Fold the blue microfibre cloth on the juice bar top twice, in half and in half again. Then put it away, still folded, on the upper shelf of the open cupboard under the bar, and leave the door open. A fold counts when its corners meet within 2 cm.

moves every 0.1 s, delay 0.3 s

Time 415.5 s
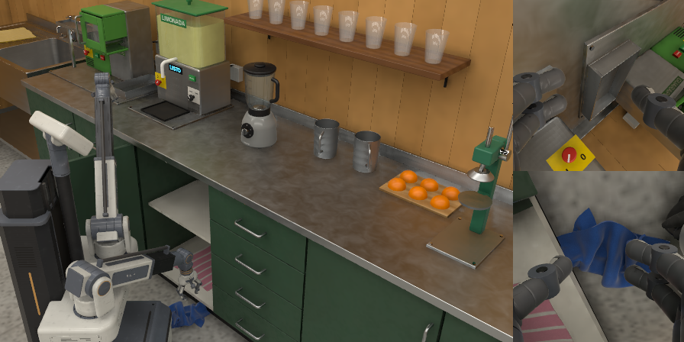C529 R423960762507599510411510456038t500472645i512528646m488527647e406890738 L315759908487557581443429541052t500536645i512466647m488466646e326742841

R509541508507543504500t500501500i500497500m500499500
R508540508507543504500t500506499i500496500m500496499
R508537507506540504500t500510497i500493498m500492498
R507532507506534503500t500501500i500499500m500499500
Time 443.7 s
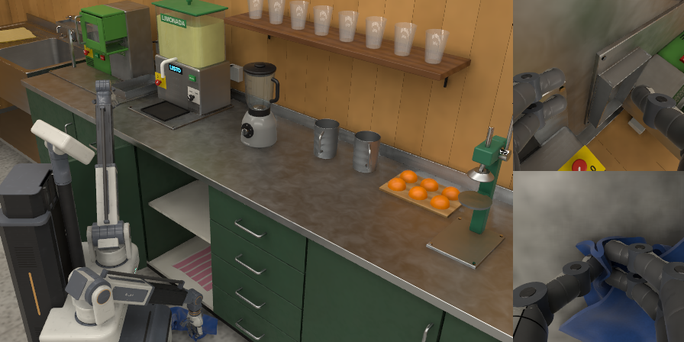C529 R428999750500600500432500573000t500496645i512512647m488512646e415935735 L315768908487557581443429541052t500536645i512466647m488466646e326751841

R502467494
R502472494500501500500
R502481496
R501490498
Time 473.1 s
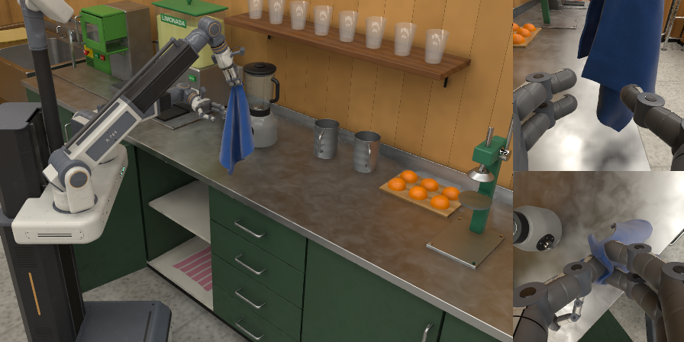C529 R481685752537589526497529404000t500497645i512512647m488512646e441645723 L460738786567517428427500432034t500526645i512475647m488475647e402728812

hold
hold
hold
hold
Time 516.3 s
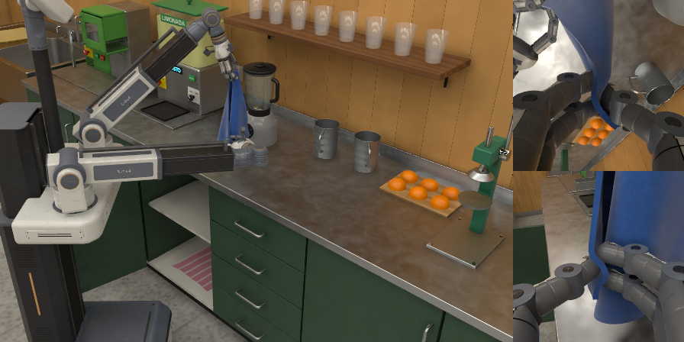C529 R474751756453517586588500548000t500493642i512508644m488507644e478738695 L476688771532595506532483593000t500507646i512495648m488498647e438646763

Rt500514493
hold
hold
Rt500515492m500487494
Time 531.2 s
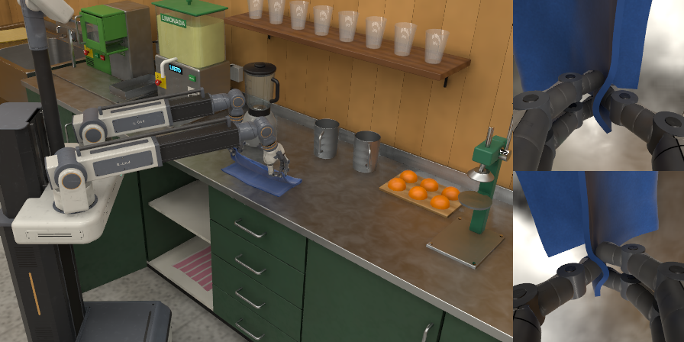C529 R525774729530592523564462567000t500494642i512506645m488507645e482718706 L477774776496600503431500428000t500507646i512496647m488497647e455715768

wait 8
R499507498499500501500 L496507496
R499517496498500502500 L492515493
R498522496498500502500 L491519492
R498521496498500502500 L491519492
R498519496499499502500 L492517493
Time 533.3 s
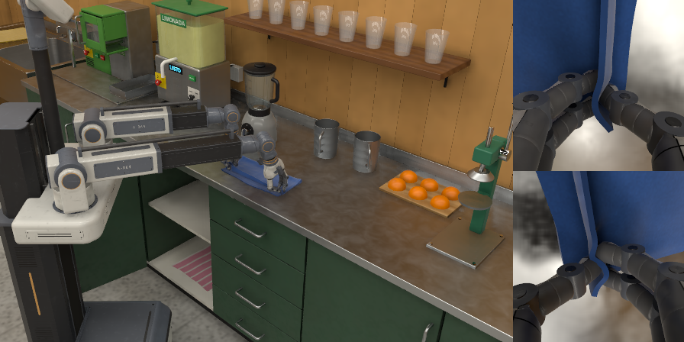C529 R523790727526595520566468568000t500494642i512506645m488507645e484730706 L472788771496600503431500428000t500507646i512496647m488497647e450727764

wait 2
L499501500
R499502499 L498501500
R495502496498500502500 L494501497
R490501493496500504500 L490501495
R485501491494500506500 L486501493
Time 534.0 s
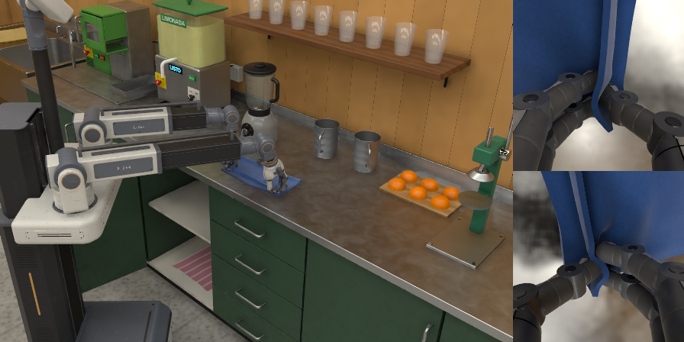C529 R523790727526595520566468568000t500494642i512506645m488507645e484731706 L471789771497600503431500428000t500507646i512496647m488497647e449728764

R483501490493500507500 L485501492
R482501489492500508500 L484501492500500501500
R482501489492500508500 L484501493
R482502490492500508500 L484501493
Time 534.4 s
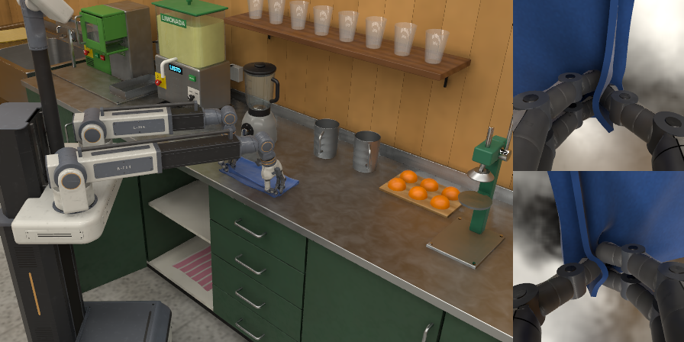C529 R519791724520597514567476570000t500494642i512506644m488507645e483730706 L468789769497600504431500428000t500507646i512496647m488497647e445728762

R482502490493500508500 L485501492
R485502492494500506500 L487501493
R489502494496500505500 L490501495
R494502497497500503500 L493501497
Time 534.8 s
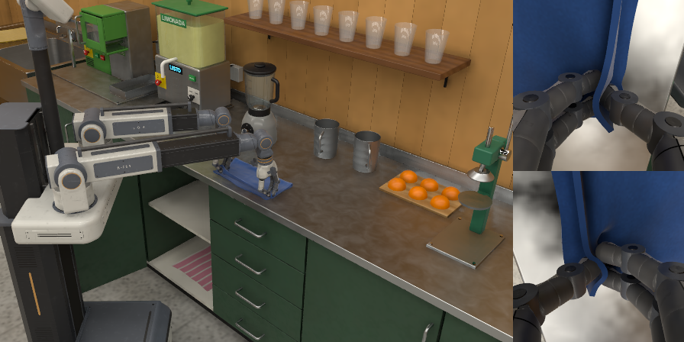C529 R511790719509599504569491572000t500494642i512506644m488507645e482729708 L462789766496600504431500428000t500507646i512496647m488497647e439728759

hold
hold
hold
R498499499 L499498500
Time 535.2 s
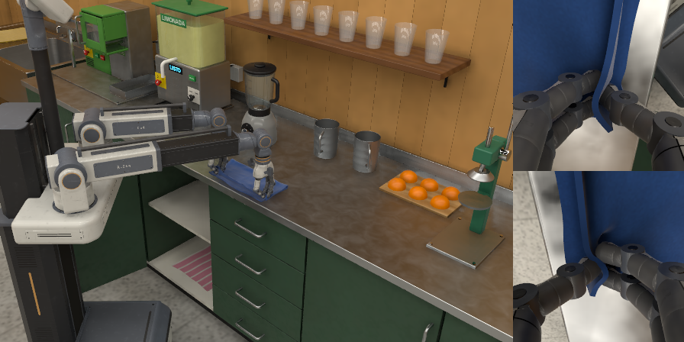C529 R508790717504600499570498572000t500494642i512506644m488507645e482728708 L458789764496600504431500428000t500507646i512496647m488497647e436728758

R498496499 L499495499
hold
L499497500
hold
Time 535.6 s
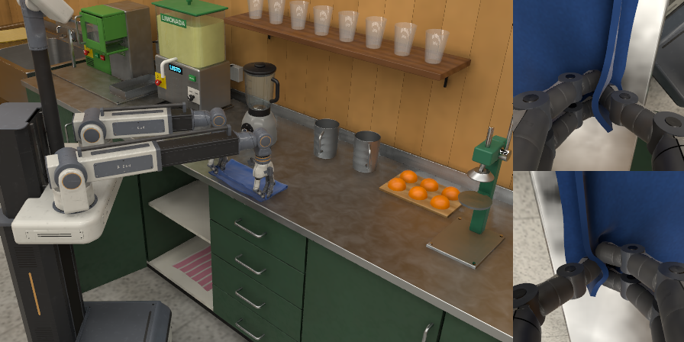C529 R508790717504600499570498572000t500494642i512506644m488507645e481728708 L458788764496600504431500428000t500507646i512496647m488497647e436727758

hold
R499498499t500515493i500488495m500487494 Lt500478487i500519490m500517490
Rt500503498i500500499m500499498 L499498500t500491494i500505496m500504496
R500498500t500479503i500522503m500521502 Lt500518501i500479501m500478501
R500498500t500463503i500535502m500534501 L499497499t500535501i500464500m500465501
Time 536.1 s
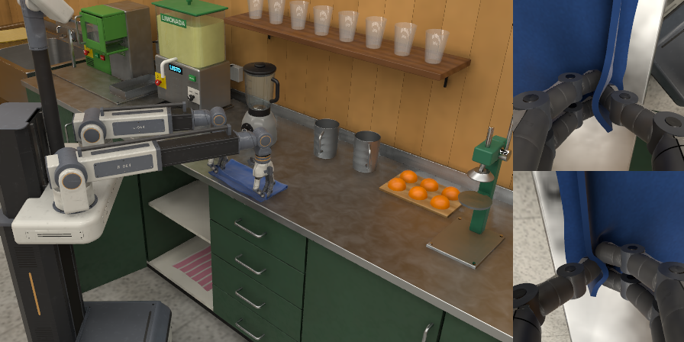C529 R508789717504600498570498572000t500494642i512506644m488507645e481727708 L458788764496600504431500428000t500507646i512496647m488497647e436727758

R499497500t500463503i500533502m500532502 Lt500537501i500464500m500458500
R499495500t500474501i500525500m500525500 L499496500t500527499i500477499m500471498
R500487501t500489499 L500488501i500485498m500485498
R502478503 L502478503
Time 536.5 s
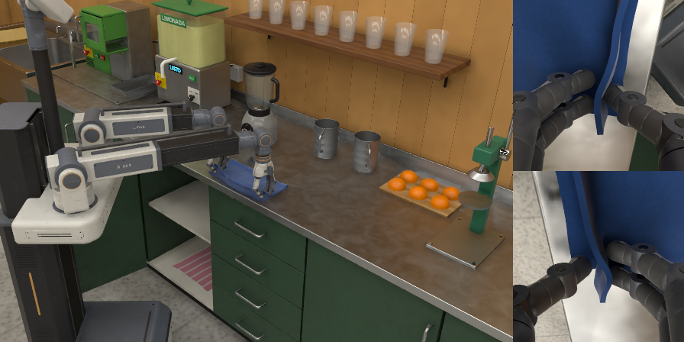C529 R508789717504600498570498572025t500479645i512521647m488521647e482727708 L458788764496600504431500428020t500519646i512482648m488483648e436727758

R505473506502500497500 L506473507500501500500t500502500m500499500
R508473509504500494500 L509472510i500498500
R508477510504500494500 L509477510
R506483508503500495500 L507483508
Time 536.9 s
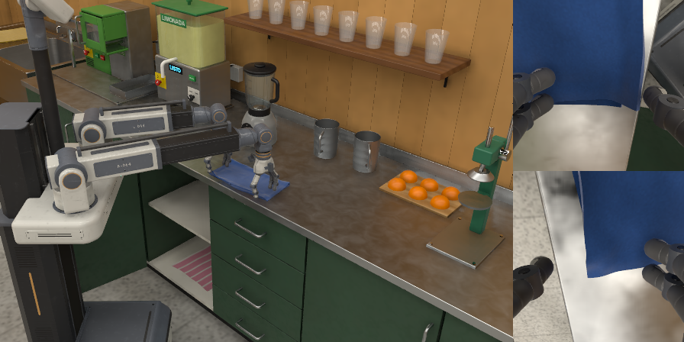C529 R509783718504600499570498572074t500454645i512545647m488545647e482721709 L459781765496600503431500428074t500546645i512456646m488455646e438721759

R504490504 L504491504
L501496501
hold
hold
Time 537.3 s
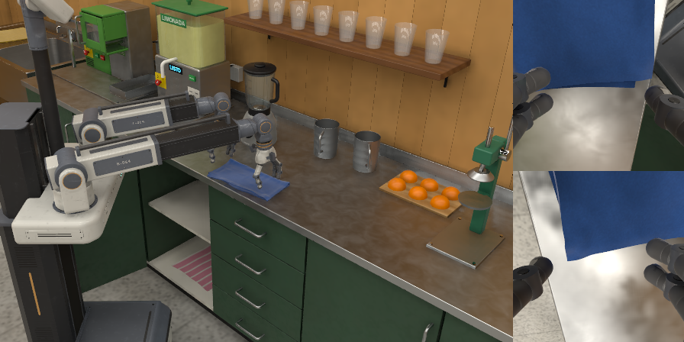C529 R512775722512599504569489572075t500454645i512546647m488546647e481715710 L463773769496600503430499428075t500547645i512454647m488455646e442715762

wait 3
R498499500
hold
R499499500
hold
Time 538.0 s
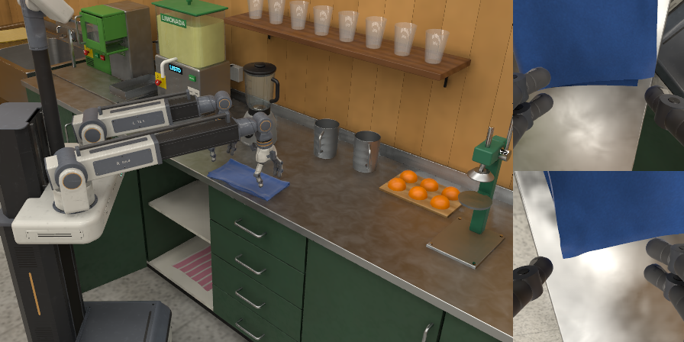C529 R512775722512599504569489572075t500454645i512546647m488546647e481715710 L463773769496600503430499428075t500547645i512454647m488455646e442715762

L498500500t500496500i500504500m500505500
L494507503501499498500t500495500i500505500
L490516507501498496500t500497500i500502500m500502500
L487521510500498496500t500490499i500508500m500507500
L487522511500498496500t500496500i500503500m500503500
L489518508501498496500t500490499i500509499m500509499
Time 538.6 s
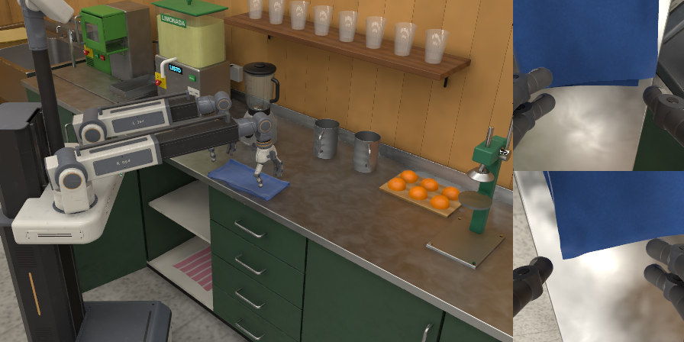C529 R512775722512599504569489572075t500454645i512546647m488546647e481715710 L462775770497600504431501428068t500543646i512458647m488458646e438718763

L492514505501498497500t500503500i500498500m500498500
L496510503
L498508501
L499507500i500498500
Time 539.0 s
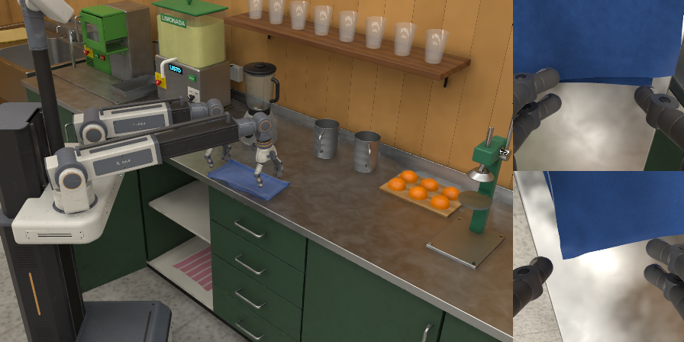C529 R512775722512599504569489572075t500454645i512546647m488546647e481715710 L458784774503600505433505426055t500536645i512463646m488464646e431725765

L499506500
L499503499
hold
L499499499
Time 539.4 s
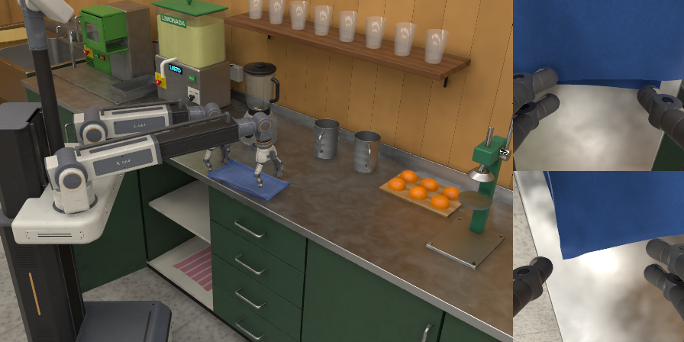C529 R512775722512599504569489572075t500454645i512546647m488546647e481715710 L457788775503600505434506425064t500541645i512460647m488460646e431728765

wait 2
L499501500
L499502500t500501500
L499502500
Lt500501501
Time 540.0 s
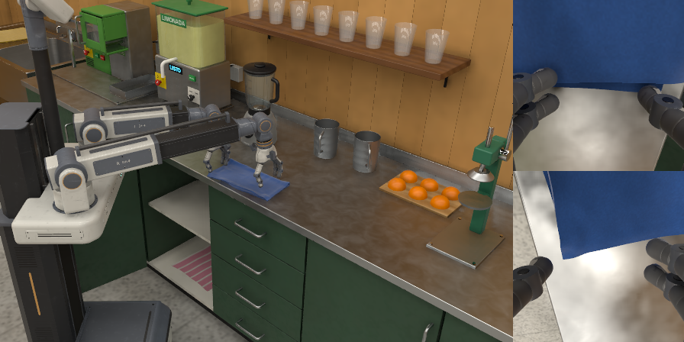C529 R512775722512599504569489572075t500454645i512546647m488546647e481715710 L457789775503600505434506425064t500541645i512460646m488460646e431728765

hold
Lt500502501
Lt500506500i500496500m500496500
L501501502t500510500i500492500m500493500
L503502504t500511500i500491500
Lt500510500i500491500
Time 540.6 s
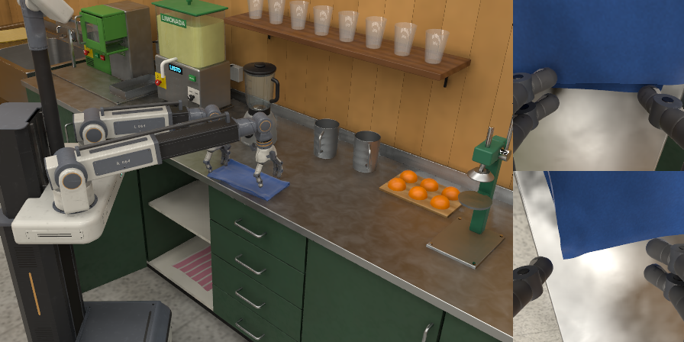C529 R512775722512599504569489572075t500454645i512546647m488546647e481715710 L457790775503600504434505425064t500541645i512459646m488460646e431728766

Lt500508500i500493500
hold
hold
hold
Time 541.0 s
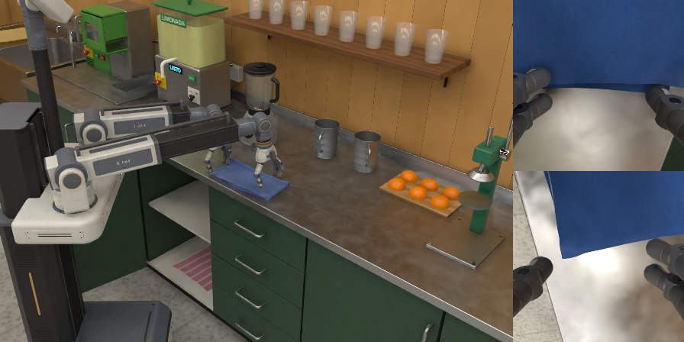C529 R512775722512599504569489572075t500454645i512546647m488546647e481715710 L458790776503600504434505425078t500548645i512453646m488453646e432728767

L499495499t500504501
L499488499
L499481497t500502500i500499500
L500477495t500495500i500503500m500503500
L501475493t500488499i500507500m500507500
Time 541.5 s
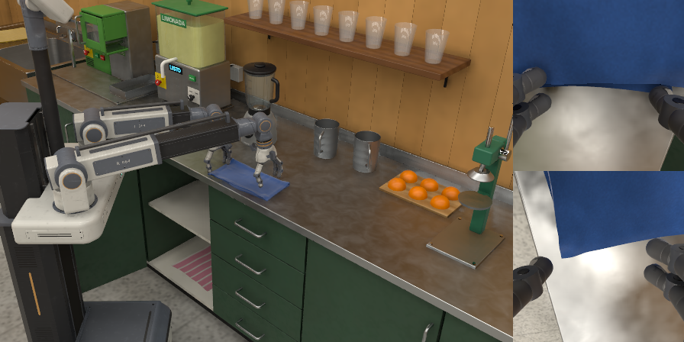C529 R512775722512599504569489572075t500454645i512546647m488546647e481715710 L458789776503600504434505425082t500551645i512451646m488453646e432728767

L502475491t500496500i500502500m500502500
L501479492t500492500i500505500m500505500
L501484494t500503500i500499500m500496500
L500491497t500502500
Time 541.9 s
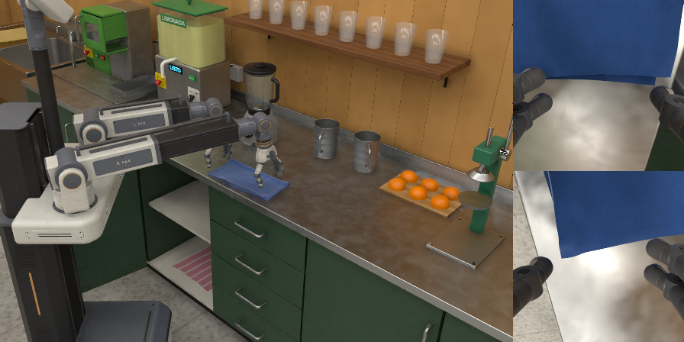C529 R512775722512599504569489572075t500454645i512546647m488546647e481715710 L459781774504600505434506425078t500549646i512452646m488455646e432721765

Li500499500
hold
hold
L496508501499501500500t500495500i500505500m500505500
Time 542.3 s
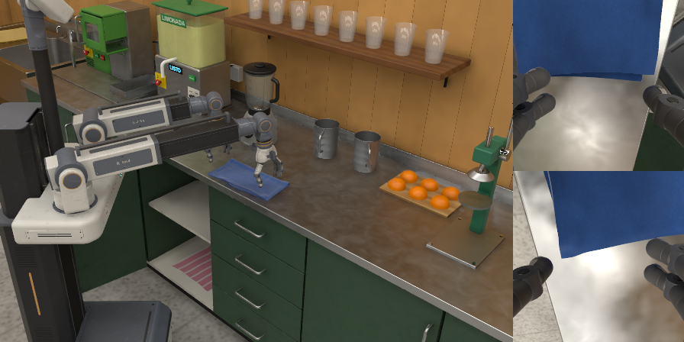C529 R512775722512599504569489572075t500454645i512546647m488546647e481715710 L459774772504600505434506425076t500547646i512453646m488455646e433716763

L494518503
L493523505i500505500m500505500
L493522505500502500500
L495517503t500491499i500507500m500507500
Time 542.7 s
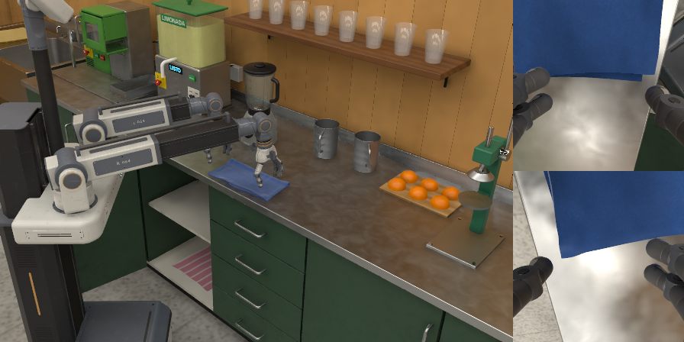C529 R512775722512599504569489572075t500454645i512546647m488546647e481715710 L458778772503600504433505426071t500545646i512456646m488457646e432719764

L497512501t500497500i500503500m500502500
L498508500t500491499i500507500m500507500
L498507500t500503500i500498500m500498500
L499506500
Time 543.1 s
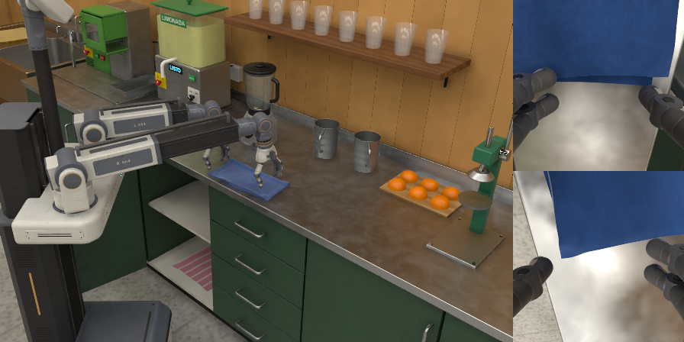C529 R512775722512599504569489572075t500454645i512546647m488546647e481715710 L457786774503600504432505427059t500538645i512461646m488462646e430726765

L499506500
hold
L499501499t500502500
Li500498500
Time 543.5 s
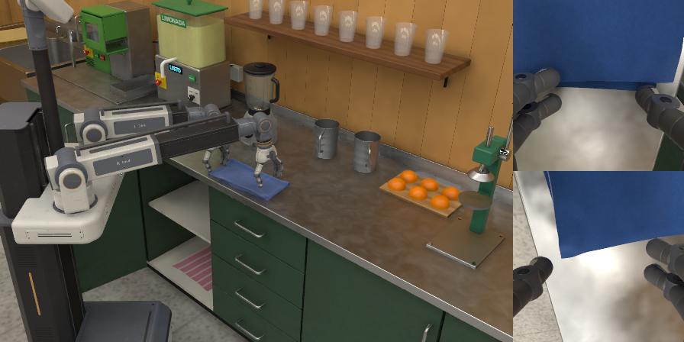C529 R512775722512599504569489572075t500454645i512546647m488546647e481715710 L456790774503600504432505427062t500540645i512461646m488461646e430728765

hold
Lt500506501i500495500m500496500
L501500502t500510500i500490500m500493500
L503501504t500512500i500489500m500494500
Lt500511500i500490500
L500500500t500509500i500493500
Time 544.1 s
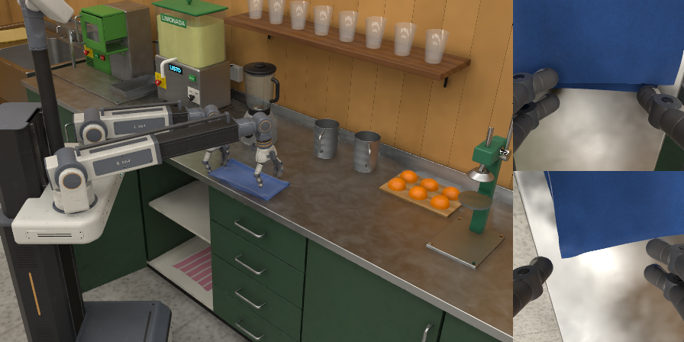C529 R512775722512599504569489572075t500454645i512546647m488546647e481715710 L456790774503600504432505427065t500541645i512460646m488459646e431728766

L499494499500500499500
L499487499
L499481498t500501500i500499500
L500478495t500494500i500503500m500503500
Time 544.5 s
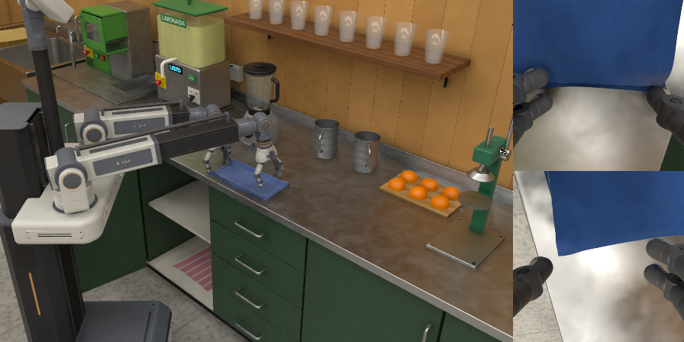C529 R512775722512599504569489572075t500454645i512546647m488546647e481715710 L457790775503600503432505427080t500550645i512451646m488454646e431728766

L502475493t500488500i500507500m500506500
L502474492t500496500i500502500m500501500
L501478492t500494500i500504500m500504500
L501484494t500502500i500501500m500496500
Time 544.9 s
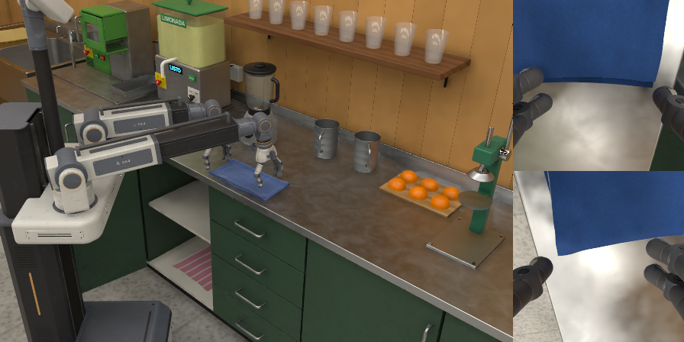C529 R512775722512599504569489572075t500454645i512546647m488546647e481715710 L458782774504600503432505427081t500551645i512450646m488455646e431721765

L500491497
hold
hold
hold
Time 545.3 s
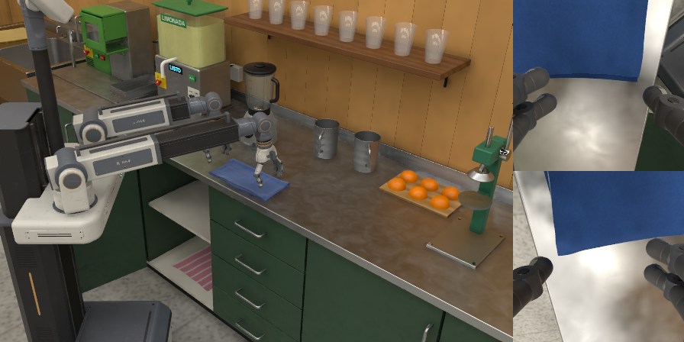C529 R512775722512599504569489572075t500454645i512546647m488546647e481715710 L459774771504600504432505427073t500545645i512454646m488457647e432716763

R494495502500493500500t500505501i500496500m500496500 L496496506500498501500t500504500i500496500m500496500
R488492504499485500500t500512501i500488500m500489500 L492491513501496501500t500512500i500488500m500488500
R483489507498479500500t500511500m500488500 L487487524501493501500t500519500i500483500m500483500
R481488508498476501500t500502500i500498500m500498500 L483484532502491500500t500524500i500480501m500477500
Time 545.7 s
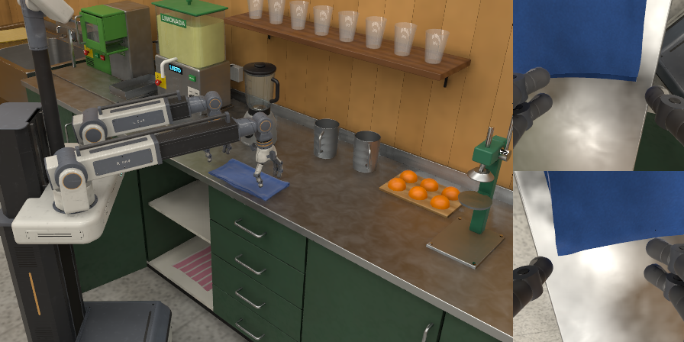C529 R512775722512599504568489572075t500454645i512546647m488546647e481715710 L459774771504600503432505427076t500547645i512454646m488454646e432716763

R480487509498475501500t500510498i500492499m500492499 L480484536502489500500t500516501
R480487509498475501500t500503499i500498499m500498499 L477486538501488500500t500507501i500491501m500489500
R481488508498475501500t500511498i500491499m500491499 L473489540497486499500t500504500i500494500m500496500
R481488508498475501500t500498500i500500501m500499500 L468492542493483497500t500503499i500496499
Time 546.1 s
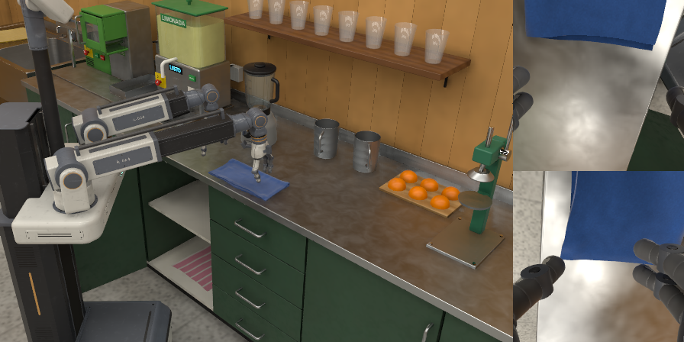C529 R505771725510599505543491590057t500463646i512537647m488537647e477712711 L453769782502600506440506420118t500569646i512435647m488433647e429712770

R480487509498475501500t500497501i500501501 L462493544489480494500t500502499
R480487509498475501500 L457494546486478492500
R481488508498475501500i500501500 L455496543484478492500
R481488508498474501500 L455498539484480492500
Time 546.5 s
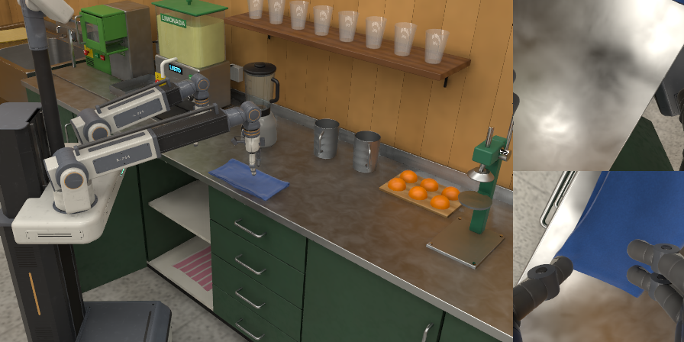C529 R496765730506600505502495600046t500468645i512532647m488532646e470707715 L439765802506600497464499407126t500575646i512427647m488426647e415709791

R481487508498474501500 L454500533486481491500
R480487508498475501500 L452503529487480489500
R480488508498476501500 L449508526485479488500
R481489508498476501500 L448512525484479486500
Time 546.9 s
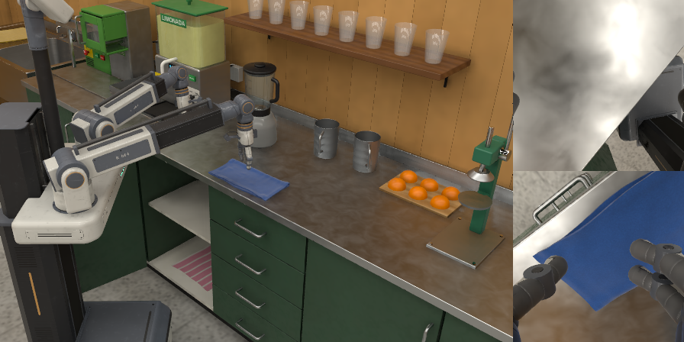C529 R488760733503600504465498594049t500466646i512533647m488532646e464703719 L421764819523595478492480402126t500575645i512426646m488426647e392711812

R484489507499479501500 L451513522484480486500
R486490506499482501500 L456512518484483487500
R490493503499487500500 L467510513487487491500
R494496502499491500500 L478507508492492494500
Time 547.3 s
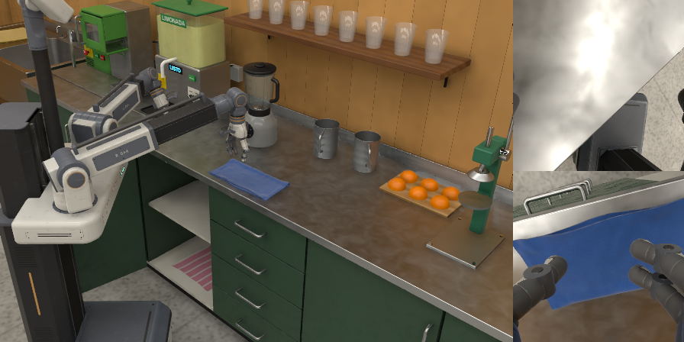C529 R481756737501600502438499578049t500466646i512533647m488532646e460700722 L403768828546583470513460409126t500575645i512426646m488426647e371718822

R497498500 L489503503496496497500
L496500500
hold
hold
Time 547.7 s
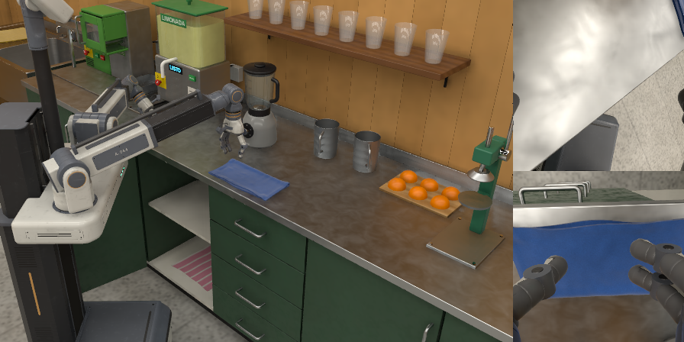C529 R478754738500600500425500566049t500466646i512533647m488532646e456698725 L390772833562570466521443421126t500575645i512426646m488426647e350728830

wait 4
L501499499
hold
hold
hold
